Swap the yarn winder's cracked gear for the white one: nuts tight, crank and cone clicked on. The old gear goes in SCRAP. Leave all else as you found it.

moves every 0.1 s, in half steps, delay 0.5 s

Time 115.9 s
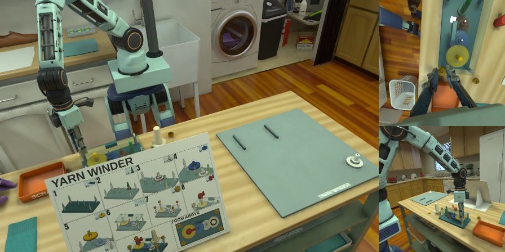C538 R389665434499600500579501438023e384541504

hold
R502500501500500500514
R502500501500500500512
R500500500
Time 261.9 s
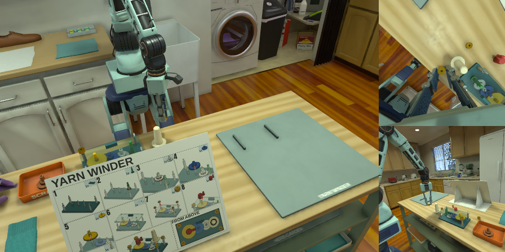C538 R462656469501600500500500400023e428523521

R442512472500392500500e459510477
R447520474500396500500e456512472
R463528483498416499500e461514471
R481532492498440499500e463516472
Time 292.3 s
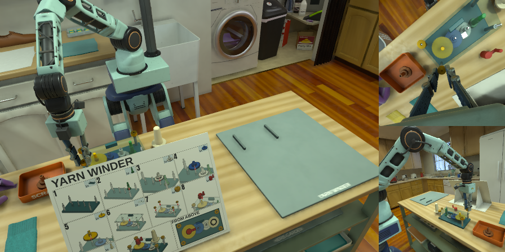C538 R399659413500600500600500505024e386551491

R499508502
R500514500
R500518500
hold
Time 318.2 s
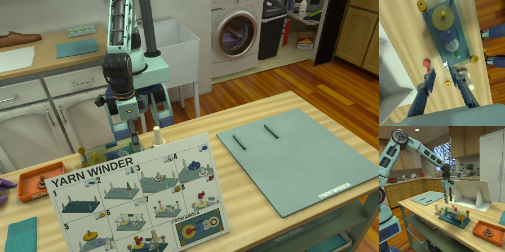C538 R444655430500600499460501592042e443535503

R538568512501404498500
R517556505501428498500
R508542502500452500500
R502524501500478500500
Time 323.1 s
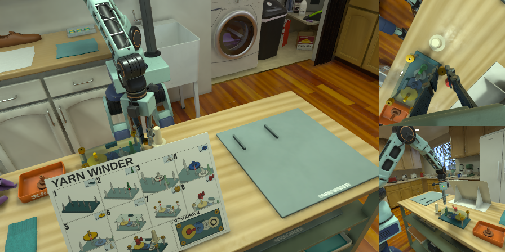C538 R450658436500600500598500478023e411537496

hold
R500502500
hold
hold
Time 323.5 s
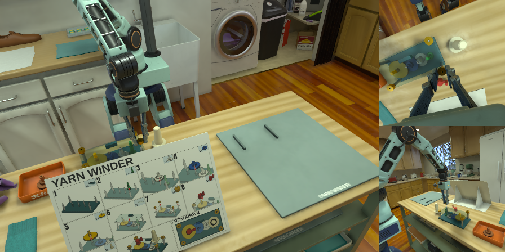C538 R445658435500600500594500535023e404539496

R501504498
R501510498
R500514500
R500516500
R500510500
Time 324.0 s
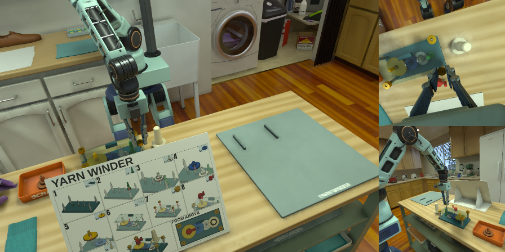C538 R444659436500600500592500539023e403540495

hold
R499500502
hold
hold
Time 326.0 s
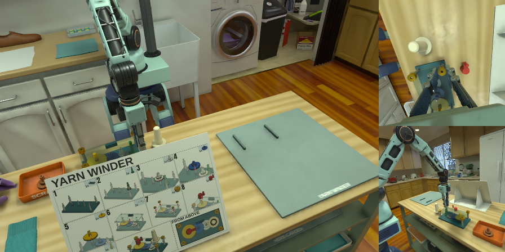C538 R445664435500600500537500407023e418536496

R499504502502614501500
R500504500502614501500
R500504500500612500500
R500504500500610500500
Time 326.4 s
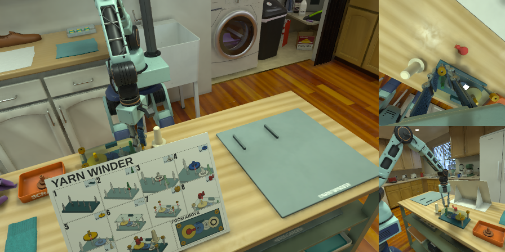C538 R445664435501600500456500410023e425535498

R500504500500612500500
R500504500500610500500
R500504500500610500500
R500504500500612500500
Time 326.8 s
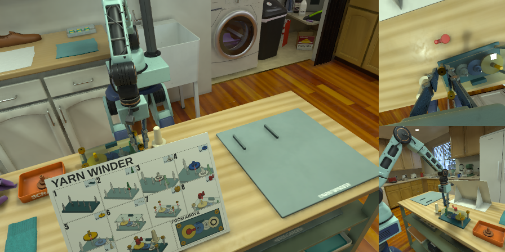C538 R444664435501600500404501473023e432535499

R500504500500610500500
R500504500500612500500
R500504500500612500500
R502504501500612500500
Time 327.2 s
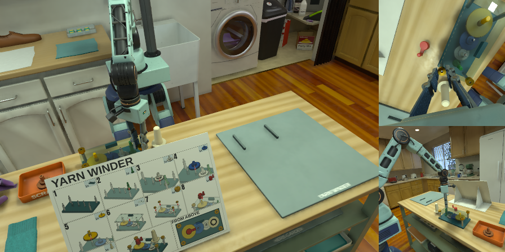C538 R444664435500600500415501553023e439535501

R502504501500610500500
R500504500500612500500e530512503
R500504500500612500500
R500504500500614500500
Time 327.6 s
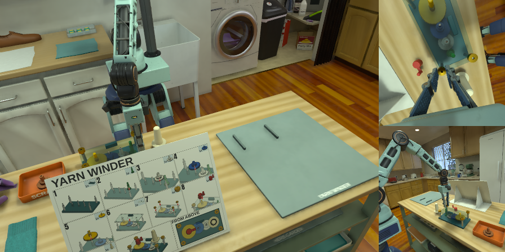C538 R444664435500600499482501598023e446537502

R500504500502612501500
R500502500502602501500
R500502500500566500500
R500502500500524500500
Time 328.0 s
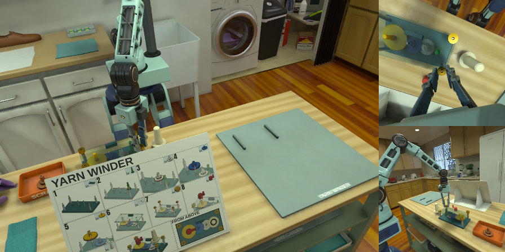C538 R444664435500600500561500579023e453539503

hold
hold
R500502500500500500515
R500502500500500500512
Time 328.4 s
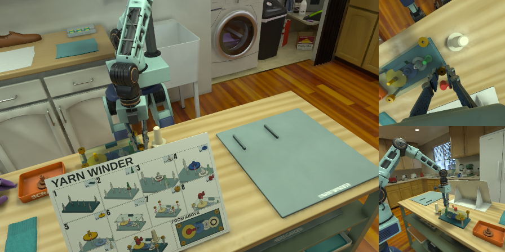C538 R444664435500600500600500509023e461542504

hold
hold
R500500500500492500500
R500500500500454500500
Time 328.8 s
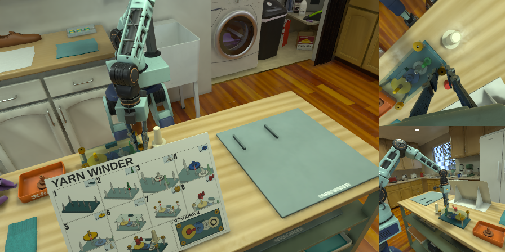C538 R444664435500600500600500499023e462543504

R500500500500412500500
R498500499500394500500
R500500500500388500500
R500500500500390500500
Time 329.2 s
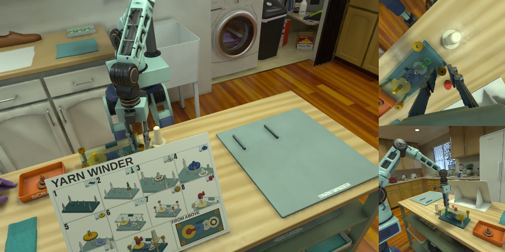C538 R444664435500600500600500499036e462543504

R500500500500392500500
R500500500501392498500
R500500500501390498500
R500500500500390500500
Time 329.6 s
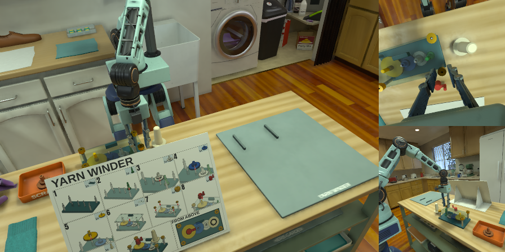C538 R444665435500600500586500552036e457540503

R500500500500390500500
R500502500500392500500
R500500500500388500500
R502500501501392498500
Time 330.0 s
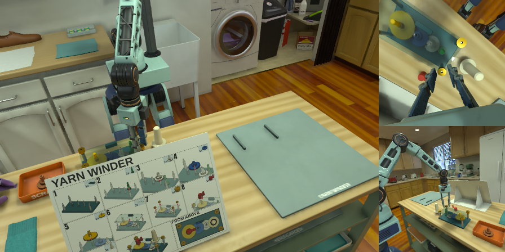C538 R444665435500600500519500598036e449538502

R500500500501390498500
R498500499500390500500
R500500500500392500500
R500500500500388500500
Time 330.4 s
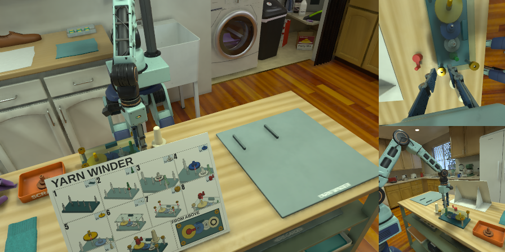C538 R444665435500600500439500580036e442536501

R500500500500390500500
R500500500500390500500
R500500500500390500500
R500500500500388500500
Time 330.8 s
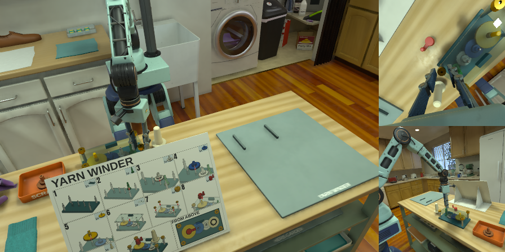C538 R444665435500600500400500510036e435535499

R500500500500388500500
R500502500500390500500
R500502500500390500500
R500500500500392500500
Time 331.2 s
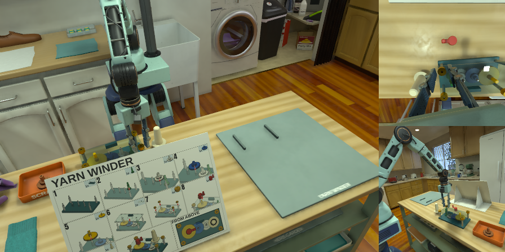C538 R445665435500600500426500432036e428535498

R500498500502392501500
R500500500502392501500
R500502500501390498500
R500500500501390498500
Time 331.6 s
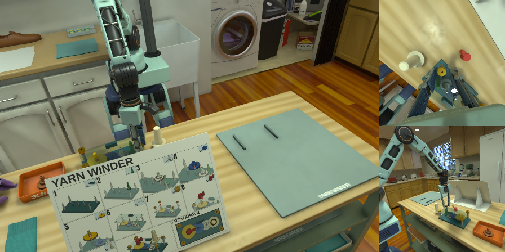C538 R445665435500600500502500400036e421536497

R500500500500390500500
R500500500500390500500
R500502500500398500500
R498500499501436498500
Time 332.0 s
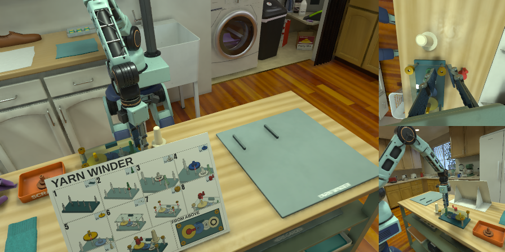C538 R445665435499600501575501434036e414538495

hold
hold
hold
R500500500498500499481
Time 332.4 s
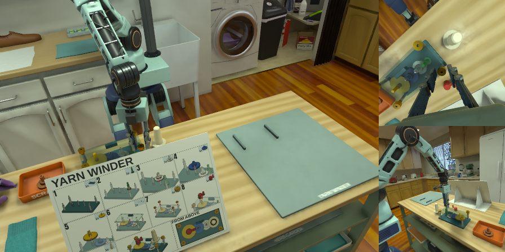C538 R444665435499600500599501512036e406541493

R500500500
hold
hold
hold
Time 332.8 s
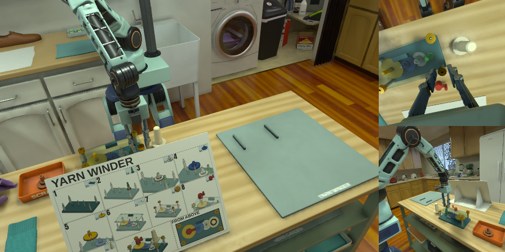C538 R444665435500600501592500539036e403542492

hold
R500500500502526501500
R500500500502570501490
R500500500499600502500
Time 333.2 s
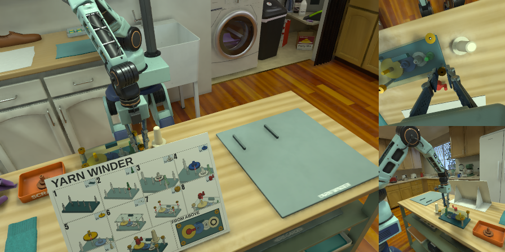C538 R444665435500600500592500540024e403542493

R500500500499608502500
R500498500499610502500
R500498500499610502500
R500498500500610500500
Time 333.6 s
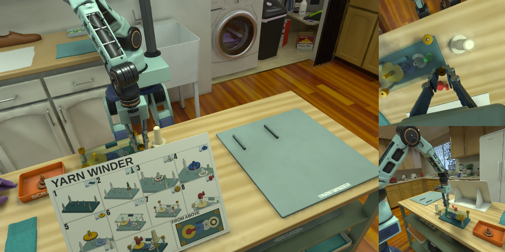C538 R444665435500600501597500525023e404542493

R500498500500612500500
R500498500502612501500
R500498500501610502500
R500498500501610502500
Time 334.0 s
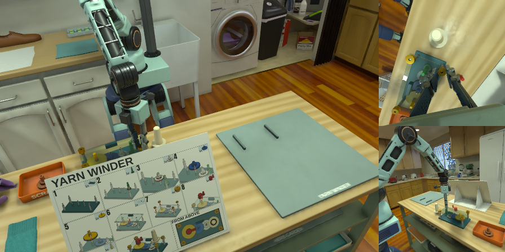C538 R444665435500600500585500447023e411539495

R500498500500608500500
R500498500500608500500
R500498500500610500500
R500498500500610500500
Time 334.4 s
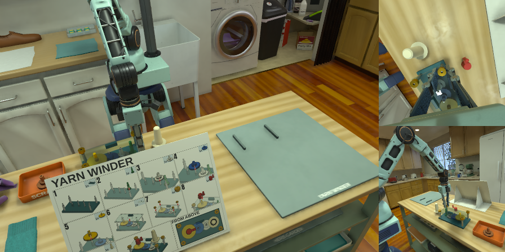C538 R445665435501600500516500401023e419537496

R500498500500610500500
R500498500500610500500
R500498500500608500500
R500498500500610500500
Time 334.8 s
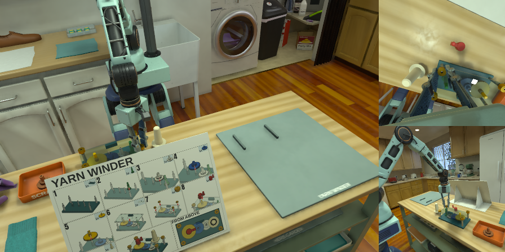C538 R445665435500600500438500421023e426536498

R499498502500610500500
R499498502500610500500
R499498502500610500500
R500498500500610500500
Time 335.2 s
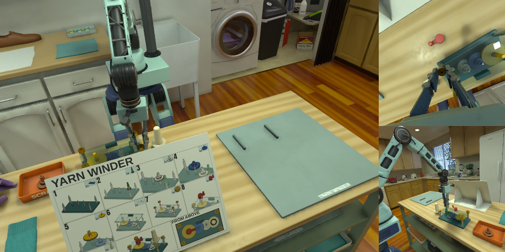C538 R444665435500600500400500494023e433535499

R500498500500610500500
R500498500500610500500
R500498500500610500500
R500498500500608500500
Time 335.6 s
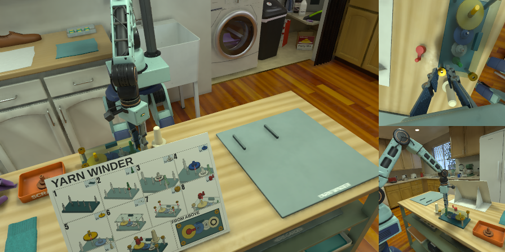C538 R444665435500600500428500570023e440536500

R500498500502612501500
R500498500502610501500e530510503
R502498501500608500500
R500498500500610500500
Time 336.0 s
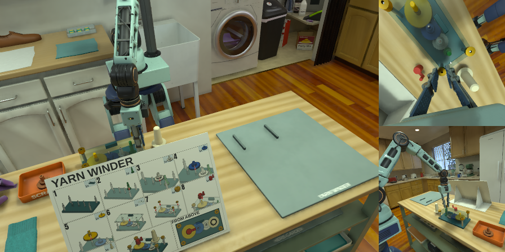C538 R444665435500600500504500600023e447537502

R500498500500612500500
R501496498499584502500
R501496498499540502500
hold
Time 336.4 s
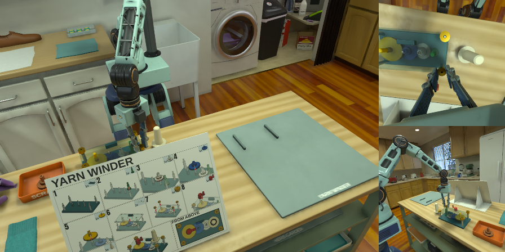C538 R444665435500600500577500564023e454539503

R500496500500500500500
hold
hold
hold
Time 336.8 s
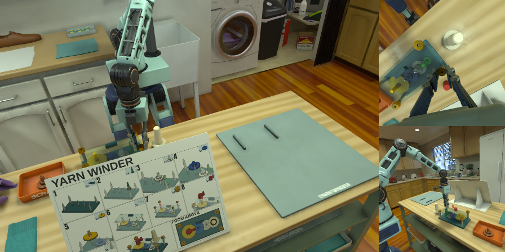C538 R444665435500600500600500500023e462542504

hold
R501494498
hold
R501492498
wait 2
R501492498500500500514
R501492498500500500512
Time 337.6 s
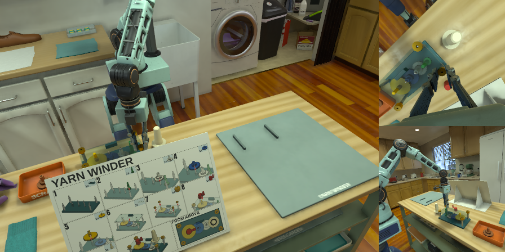C538 R444665435500600500600500499023e462543504

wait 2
R499504502500478500500
R499502502500436500500
R499500502500404500500
R500500500500390500500
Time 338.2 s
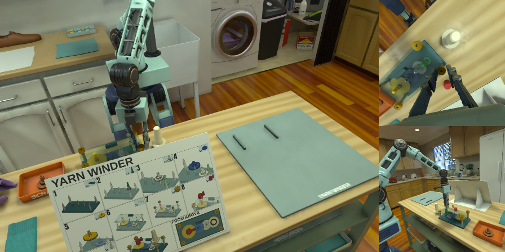C538 R444664435500600500600500499035e462543504

R499500502500388500500
R500498500500392500500
R500498500500392500500
R500500500500390500500
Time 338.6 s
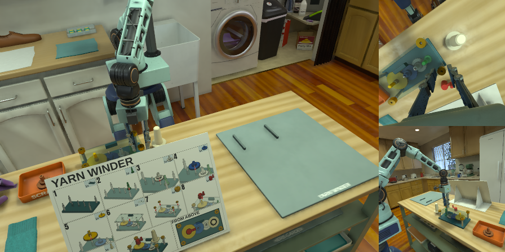C538 R444664435500600500598500521035e460541504

R500500500500390500500
R500500500501392498500
R500500500501392498500
R500500500500390500500
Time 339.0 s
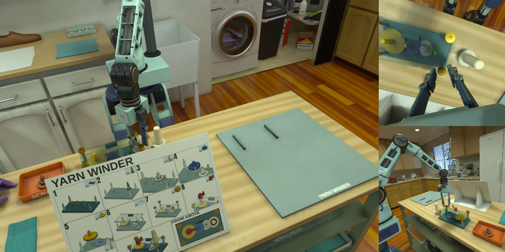C538 R444664435500600500550500587035e452538503

R500500500500390500500
R500500500500390500500
R498500499500390500500
R499500502500392500500
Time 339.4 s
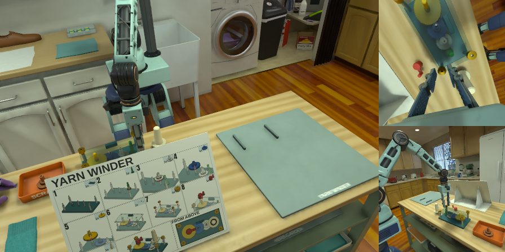C538 R444664435500600500469500595035e445536501

R500500500501390498500
R500500500501390498500
R500500500500390500500
R500500500500390500500
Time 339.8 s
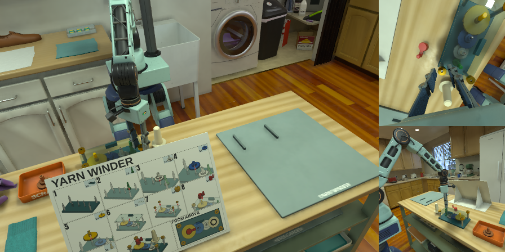C538 R444664435500600500409500540035e438535500

R500500500500392500500
R500500500500392500500
R500500500500390500500
R500500500500388500500
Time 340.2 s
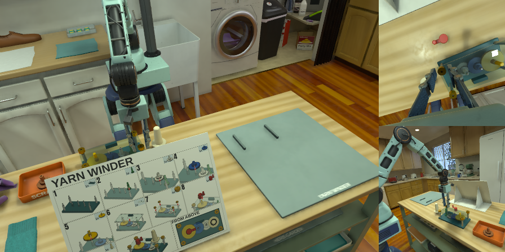C538 R444664435501600500409501460035e430535499

R500500500500392500500
R500500500500390500500
R501500498500388500500
R501500498500390500500
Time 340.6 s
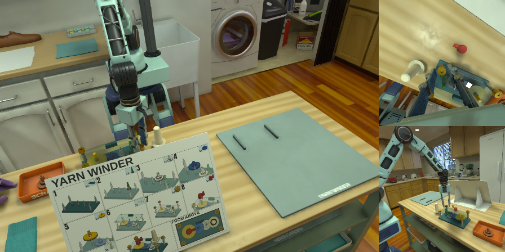C538 R445664435500600500468500405035e424535497

R500500500500392500500
R499500502500390500500
R499502502500390500500
R500500500501390498500
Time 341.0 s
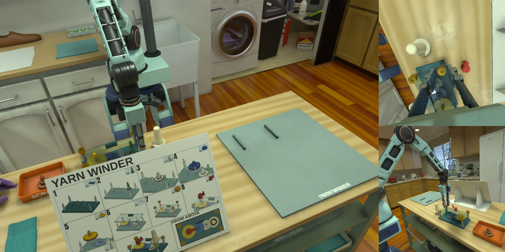C538 R445664435500600500549500413035e417537496

R500500500501410498500
R501500498500454500500
hold
hold
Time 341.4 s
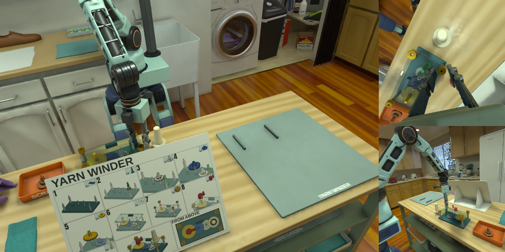C538 R444664435499600500598501478035e410539494

hold
hold
hold
R500502500
